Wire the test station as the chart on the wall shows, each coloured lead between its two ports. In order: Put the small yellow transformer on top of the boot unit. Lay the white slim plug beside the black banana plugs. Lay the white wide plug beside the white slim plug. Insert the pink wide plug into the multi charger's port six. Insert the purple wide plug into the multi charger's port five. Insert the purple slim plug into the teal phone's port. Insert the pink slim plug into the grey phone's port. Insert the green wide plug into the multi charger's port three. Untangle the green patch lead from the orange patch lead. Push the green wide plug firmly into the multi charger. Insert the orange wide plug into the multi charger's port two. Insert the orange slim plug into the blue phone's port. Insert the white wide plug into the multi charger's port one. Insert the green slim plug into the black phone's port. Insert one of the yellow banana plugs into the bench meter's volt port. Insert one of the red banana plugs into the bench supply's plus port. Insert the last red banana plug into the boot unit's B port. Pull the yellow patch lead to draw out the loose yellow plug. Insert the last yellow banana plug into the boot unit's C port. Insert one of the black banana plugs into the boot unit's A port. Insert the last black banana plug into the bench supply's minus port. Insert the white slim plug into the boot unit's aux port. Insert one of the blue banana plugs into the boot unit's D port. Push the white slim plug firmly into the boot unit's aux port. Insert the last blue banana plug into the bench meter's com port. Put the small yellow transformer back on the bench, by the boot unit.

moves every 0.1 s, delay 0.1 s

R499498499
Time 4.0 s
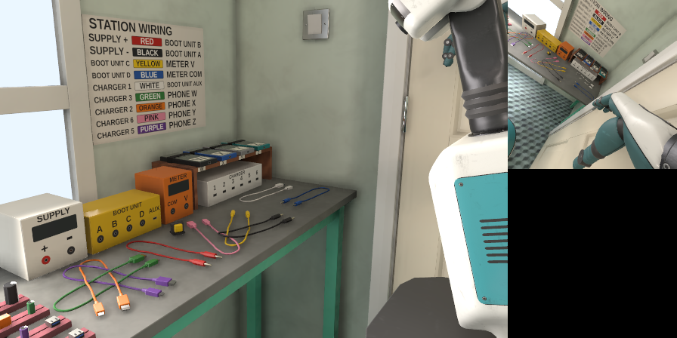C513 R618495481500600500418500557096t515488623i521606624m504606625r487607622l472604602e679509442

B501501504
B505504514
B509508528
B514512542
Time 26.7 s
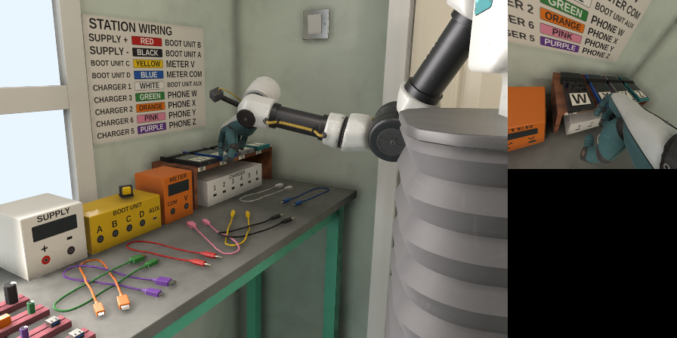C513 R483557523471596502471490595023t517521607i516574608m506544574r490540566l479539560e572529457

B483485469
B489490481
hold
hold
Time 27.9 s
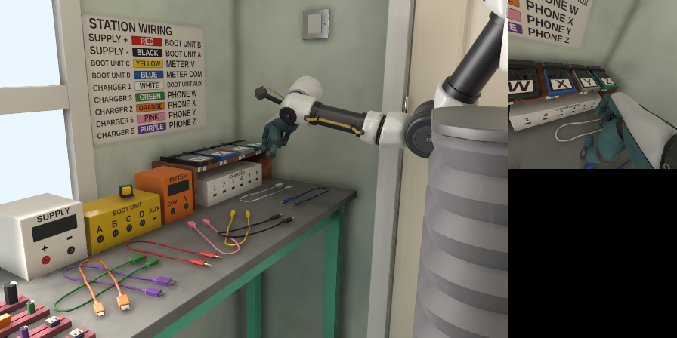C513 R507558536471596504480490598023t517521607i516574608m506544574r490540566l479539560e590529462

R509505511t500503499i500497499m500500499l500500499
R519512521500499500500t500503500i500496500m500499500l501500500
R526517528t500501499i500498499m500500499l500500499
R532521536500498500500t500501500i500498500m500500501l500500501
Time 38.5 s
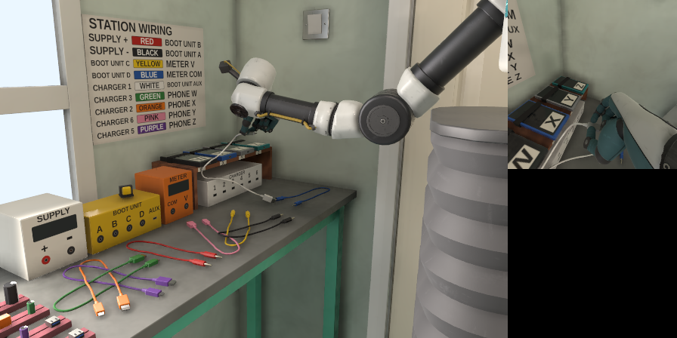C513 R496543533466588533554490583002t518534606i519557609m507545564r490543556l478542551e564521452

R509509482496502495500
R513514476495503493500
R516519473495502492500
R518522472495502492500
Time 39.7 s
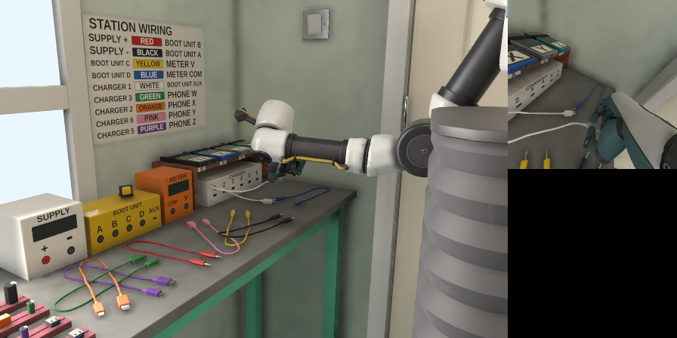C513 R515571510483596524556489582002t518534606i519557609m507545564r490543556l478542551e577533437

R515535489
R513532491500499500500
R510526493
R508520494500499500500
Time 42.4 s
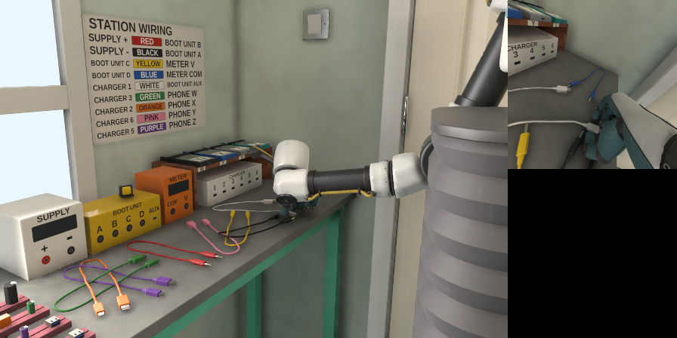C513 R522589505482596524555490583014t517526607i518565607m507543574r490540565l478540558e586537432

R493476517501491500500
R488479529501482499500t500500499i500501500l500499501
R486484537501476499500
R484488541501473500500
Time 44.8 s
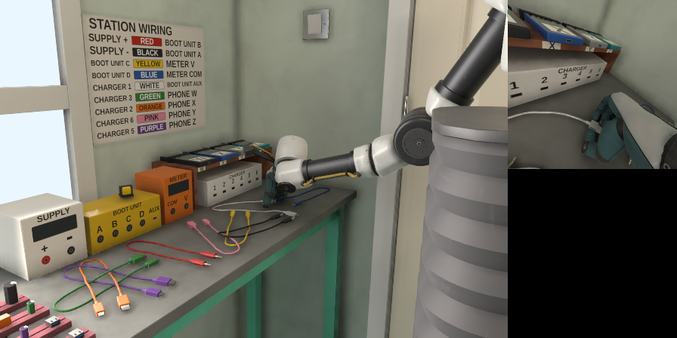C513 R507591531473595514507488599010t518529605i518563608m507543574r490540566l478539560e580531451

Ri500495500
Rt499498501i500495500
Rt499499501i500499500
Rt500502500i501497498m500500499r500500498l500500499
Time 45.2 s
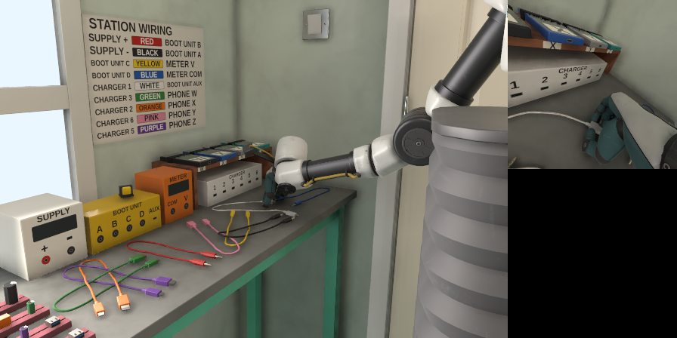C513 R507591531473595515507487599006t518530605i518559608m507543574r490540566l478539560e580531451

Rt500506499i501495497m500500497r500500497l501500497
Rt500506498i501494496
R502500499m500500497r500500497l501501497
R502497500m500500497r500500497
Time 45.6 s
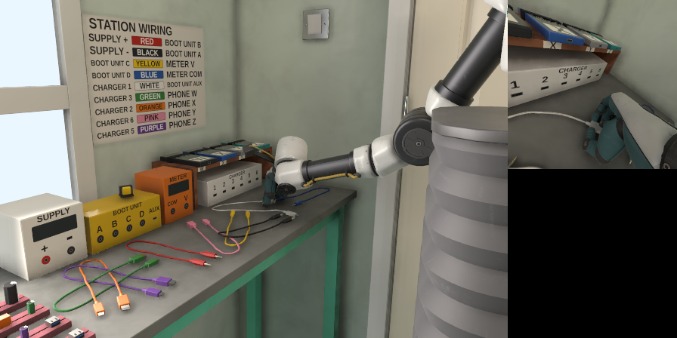C513 R507591531473595515507487599004t518533605i518560608m507543571r490540563l479539557e580531451

R502493500m500500497r500500497l500500498
R501488499500500500500m500500497r500500497l500500498
R500484498t499501499i501495498m500500497l500500498
R501482498t499499500i501497499m500500497r500501497l500501498
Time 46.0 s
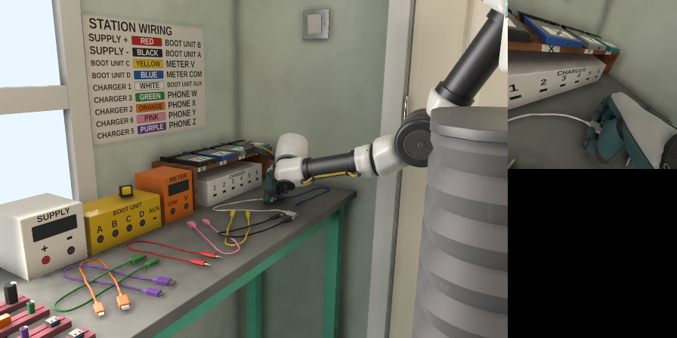C513 R507589531473595514507487599004t519533606i518560608m507544567r490540560l479540554e581531451

R501485499
R501491499t499500499m500501499l500501499
R500496499t500503499i500496499r499501500
hold
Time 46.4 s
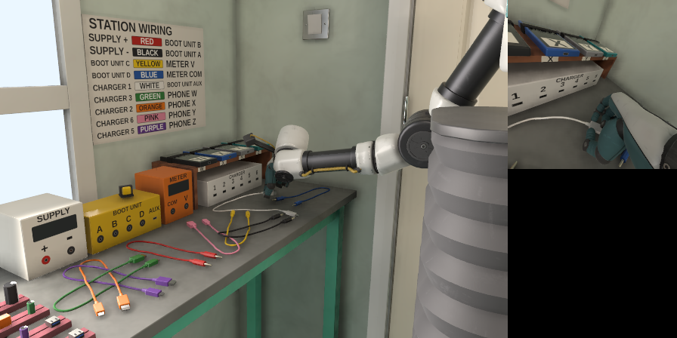C513 R507585531473595514507487599005t518532606i519559608m507544565r490541557l478541552e583532451

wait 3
R500498499
hold
hold
R503493498500504500500t500503498i501495498
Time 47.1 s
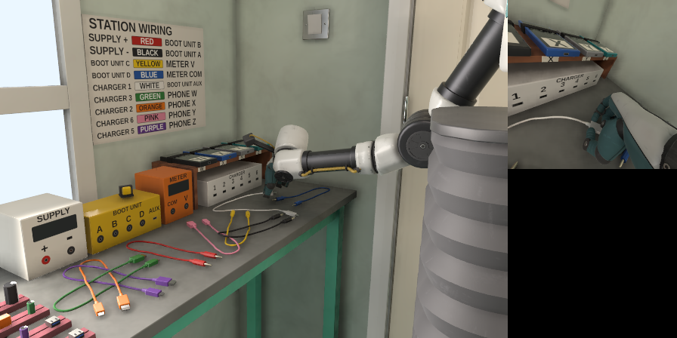C513 R507585531473595514507487599005t518532606i518559608m507545565r490542558l478541552e582532451

R507487495500510501500
R516479490499518502500m500500499r500501499
R524475484498525502500
R530478480496527502500t500504498i501494497
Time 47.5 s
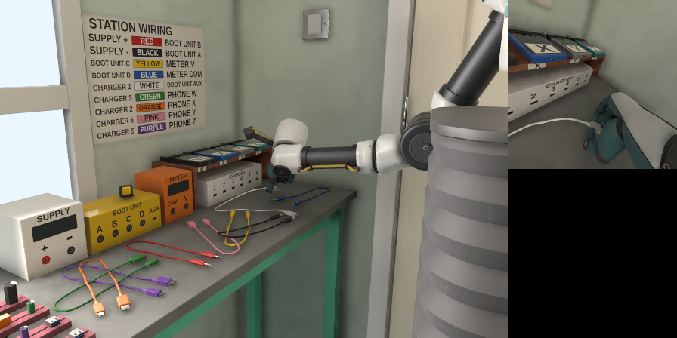C513 R511580529474595518523488597005t518533606i518559609m507545564r490542557l478541552e583533449

R534485477496527502500t500505497i501493496m500500499r500501499l500501499
R536497476495524502500t500506497i501492496
R536508476495521501500t501507496i502491496
R530519479496516501500t501508495i502490495r500500499
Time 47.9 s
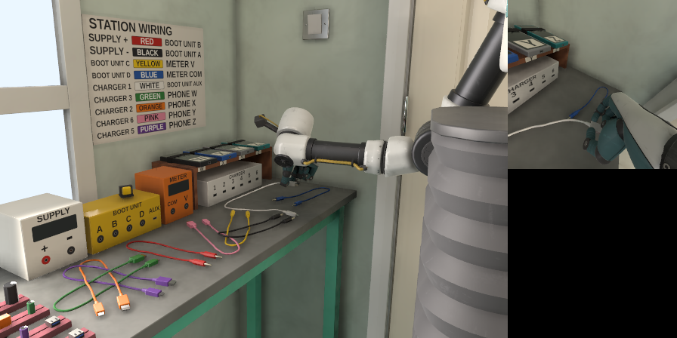C513 R524576521478595520555495584005t518533606i518559608m507545563r490543557l478542551e587535445

R522527483497511500500
R513528488498506500500t500507496i501491495m500501499
R507524492t500504497i501494497
R503516496499501500500t500503498i501495498
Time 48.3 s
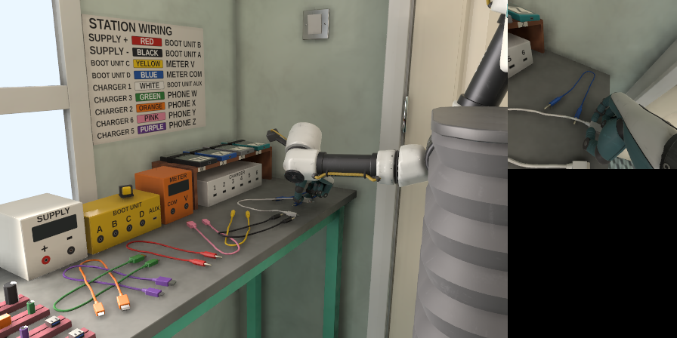C513 R532586515480596520565498576005t518533606i518559609m507545563r490543556l478542551e592537441

R501510498m500500501
R500506499
R500504499
R500502499
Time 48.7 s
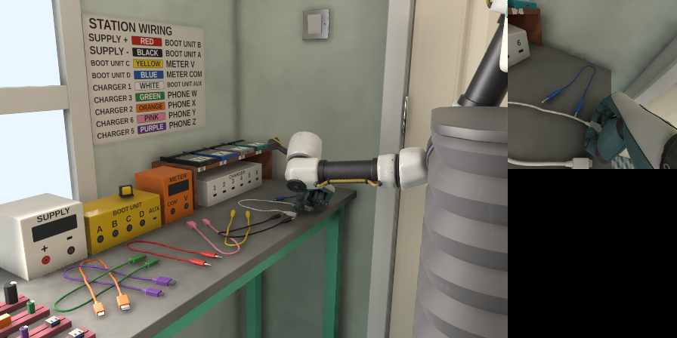C513 R533590515480596519566499575005t518533606i518559609m507545563r490543556l478542551e592538441

hold
hold
hold
hold
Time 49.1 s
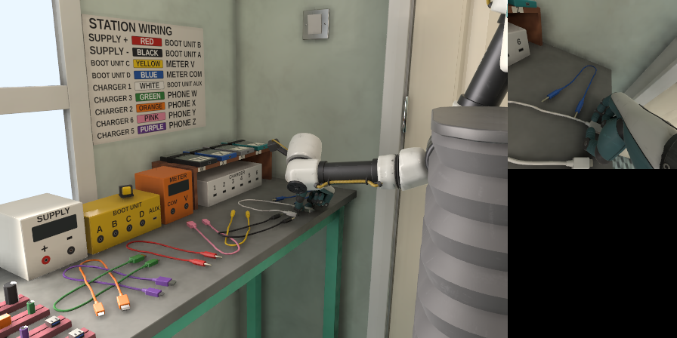C513 R533591515480596519566499575005t518533606i518559609m507545563r490543556l478542551e591538441

Ri501496498
Rt500501500i500499500
Rt500499500i500501500
Rt500496501i499504500
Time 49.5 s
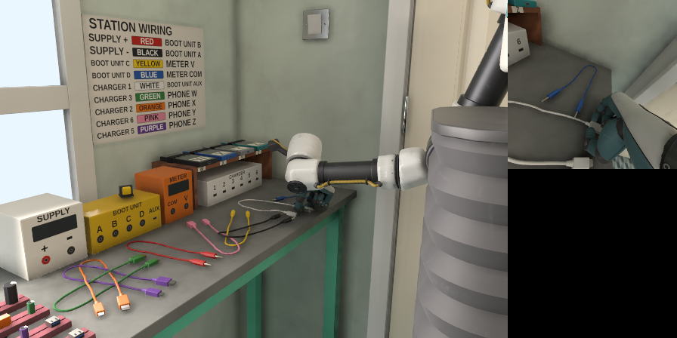C513 R533591515480596519566499575005t518532607i518560609m507545563r490543556l478542551e591538441

Rt500494501i499507499r500500501
Rt499492500i499508499m500499505r500499502l500500503
Rt499497499i500504499m500498507r500498506l501498505
Rt499500499i500501500m500498508r500499504l501497506
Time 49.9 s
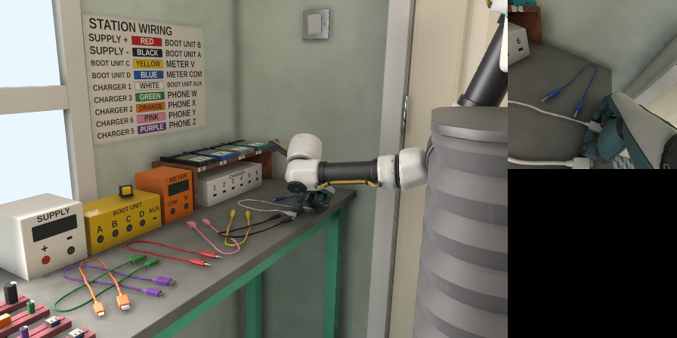C513 R533591515480596519566499575016t518525607i517567608m507544566r490542558l478542553e591538441

Rm500500505r500497504l501498504
R500496499m499500504r500498503l500500502
R500494499t500501500r500499503l500500502
R500488499m500500501
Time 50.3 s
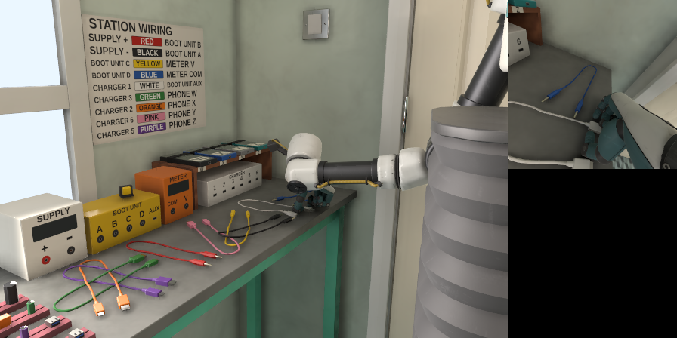C513 R533590515480596519566499575015t517526606i517567608m506543573r490539563l478540558e591538441

R500482500501500500500r500501502
R498477500502501499500
R496477500503503497500t500499500
R491479500504506495500
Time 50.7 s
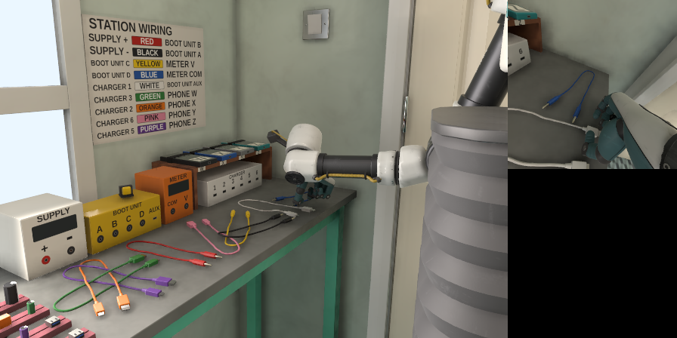C513 R532584515481596521566497575014t517527606i517567608m506543574r490540565l478539559e592538441

R487483500505508494500
R487488500505507495500
R490492499504505497500
R495496499
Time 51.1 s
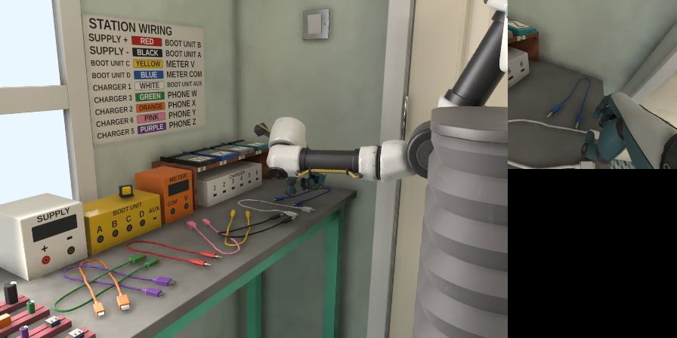C513 R528579516489595528572488568015t517526606i517567608m506543574r490540566l478539559e583535441

hold
R500498499
hold
hold
B502501505
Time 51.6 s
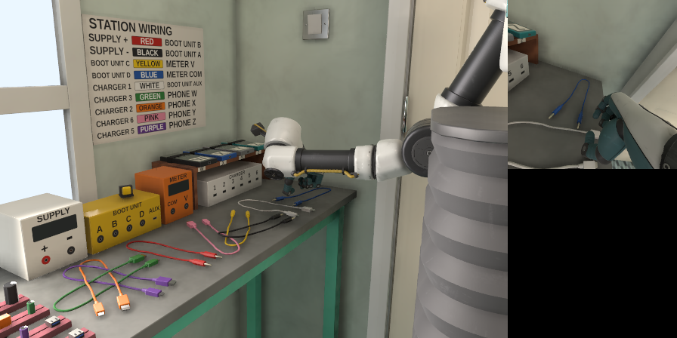C513 R527578516490595529573487567015t517526606i517567608m506543574r490540566l478539559e581534441

B507503518
B514506536
B521508551
R496500499500500499500 B525510561
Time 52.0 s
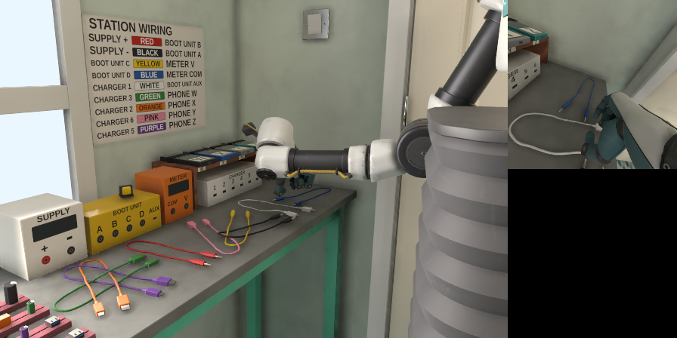C513 R518578512488595529569487571015t517526606i517567608m506543574r490540566l478539559e575534440

B527511566
B526511564
B523510558
B518508544
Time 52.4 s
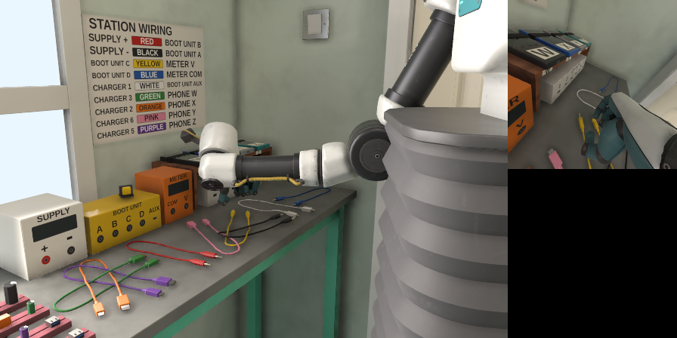C513 R482578495484595526555487582015t517526606i517567608m506543574r490540566l478539559e552534434

B511505528
hold
hold
hold
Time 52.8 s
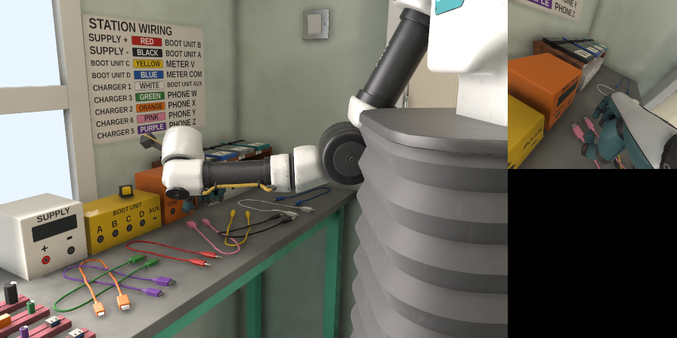C513 R466578483482595525547486587015t517526606i517567608m506543574r490540566l478539559e542534430

hold
hold
hold
hold
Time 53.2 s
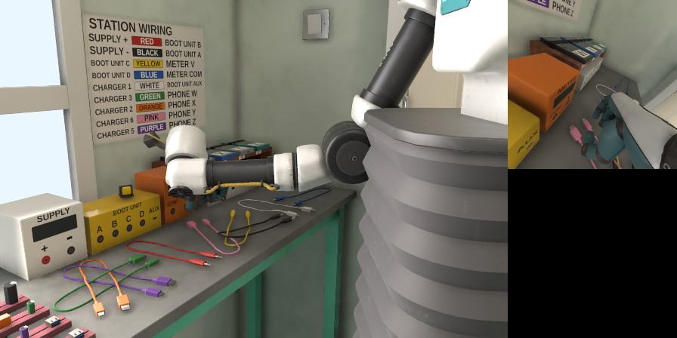C513 R467578484482595524547487587015t517526606i517567608m506543574r490540566l478539559e542534430

hold
hold
R497508500
R493518501
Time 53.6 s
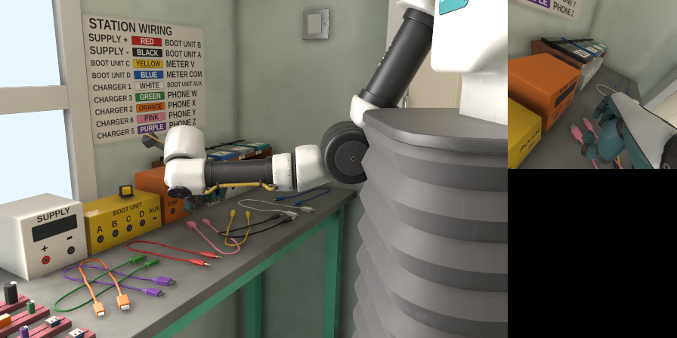C513 R467578484482595524547487587015t517526606i517567608m506543574r490540566l478539559e542534430

R490524502
R491523502
R494519501
R499516500
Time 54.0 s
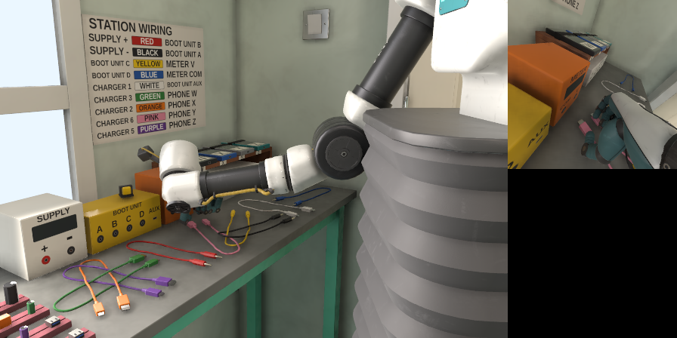C513 R464586485482595524548487587015t517526606i517567608m506543574r490540566l478539559e537532430

R501510499
R502505498
R502503499t500500501
R502503499
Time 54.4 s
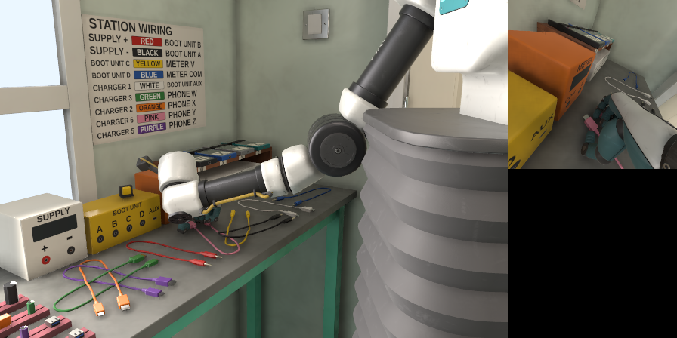C513 R463591485481595525548487587014t518527605i517567608m506543574r490540566l478539559e535531430

Rt499499502
hold
R502503500t500504502i501495500
Rt500504501
R502503500i501495500
Ri500495500
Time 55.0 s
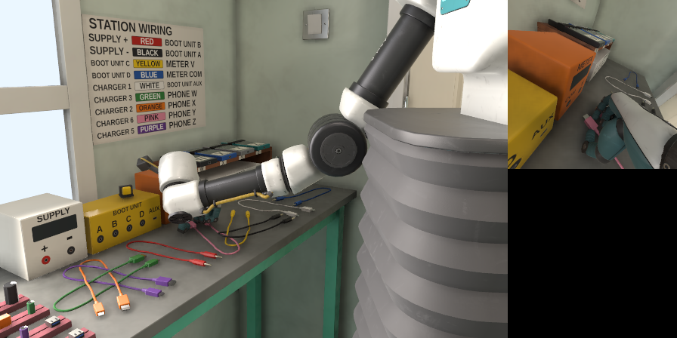C513 R463591485481595524547488587009t518530606i518564608m506543574r490540566l478539559e535531430

R502501500t499499501i500498499
R502498500t499502499i500496497m500500498r500500498l501500499
R502493500t500505498i501494496m500500497r500500497l501500497
R502489500m500500497
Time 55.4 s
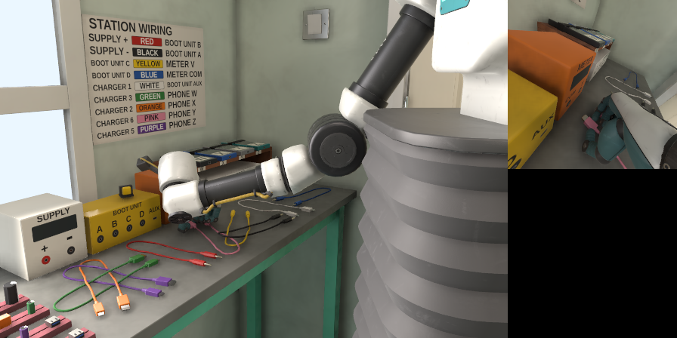C513 R463591485481595524547487587008t518530605i518561607m506543573r490540565l479539559e535531430

R501484500t501505499i501495499m500500497r500500497l501500497
R501483499t500503499i500497500m500500497r500500497
R501485499t500502499i500498500m500500497l500500498
R501491499m500500497r500501497l500500498
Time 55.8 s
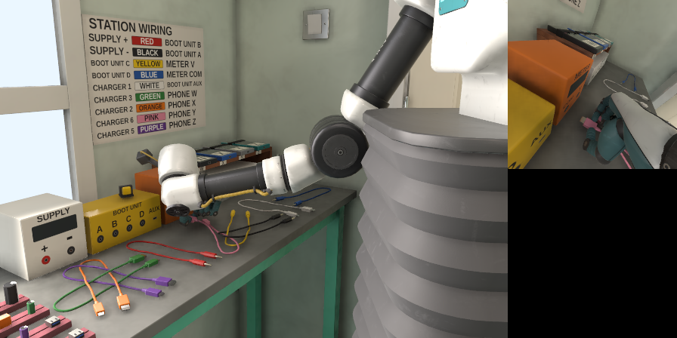C513 R463586485482595524547487587005t518532606i518560607m507544569r490540561l479539555e537532430

R501496500m500500497l500501498
Rt501502499i501496499m500501498
hold
R500497499t500503499i501495498r499502499l500501500
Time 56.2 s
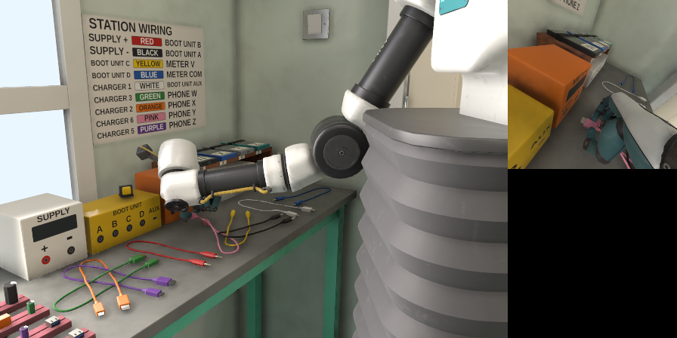C513 R463585485482595524547487587004t518533606i518560608m507544566r490541558l479540553e537532430

R500490498500499501500t500504498i501494498m500500499l500501499
R500481496500498501500t500505498m500500498r500501499
R500466494500495501500r500501498l500501499
R499454493500493502500
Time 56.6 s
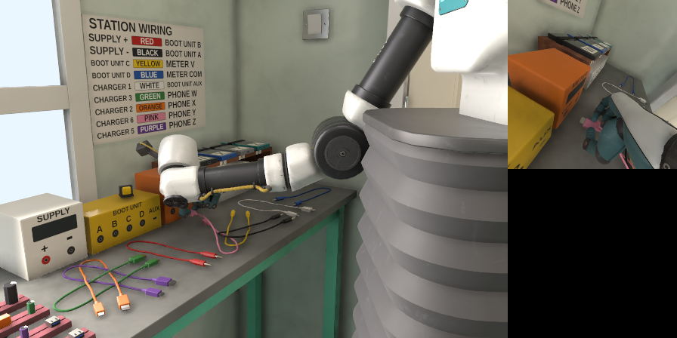C513 R463582485481595524546487588005t518533606i519559609m507544564r490542558l478541552e538532430

R499445494501492503500
R499442494501492504500t500507496i501493496m500501499l500500499
R499442494501493505500t500508496i501492496
R497442494501494506500t500509495i501491495
